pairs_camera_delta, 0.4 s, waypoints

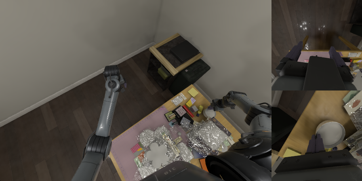R 665 156 946, 0 38 92, -11 92 -38, 5. L -124 -18 752, 0 39 92, 91 -37 16, 94. Base. Camera 994, 0 -39 -92

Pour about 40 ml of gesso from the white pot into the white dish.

R: position x=+14 y=-36 z=-46 rotation rx=+0.3 ry=-0.1 rz=-0.1 grip=-5 | L: position x=+0 y=+0 z=+0 | base forward=+0 left=+0 turn_left=+0.0
